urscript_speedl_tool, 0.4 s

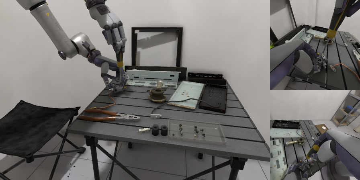R -62 129 666, 16 97 18, 50 7 -86, 14, tips 13 36 136, 24 69 138, 6 64 137, -11 28 71. L -82 297 710, 19 78 -59, -95 0 -30, 31, tips 17 -29 136, 24 -73 137, 6 -79 137, -11 -28 70. Camera 320, 0 40 91, 100 1 0

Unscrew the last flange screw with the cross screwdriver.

speedl(in_tool([-0.002, 0.000, 0.008, 0.00, 0.00, 0.00]), a=5) # right
rq_move(255) # right
set_thumb([0.000, 0.000, 0.000]) # right
set_index([0.000, 0.000, 0.000]) # right
set_middle([0.000, 0.000, 0.000]) # right
set_ring([0.000, 0.000, 0.000]) # right
speedl(in_tool([0.000, 0.000, 0.000, 0.00, 0.00, 0.00]), a=5) # left
rq_move(218) # left
set_thumb([0.000, 0.000, 0.000]) # left
set_index([0.000, -0.003, 0.000]) # left
set_middle([0.000, 0.000, 0.000]) # left
set_ring([0.000, 0.000, 0.000]) # left
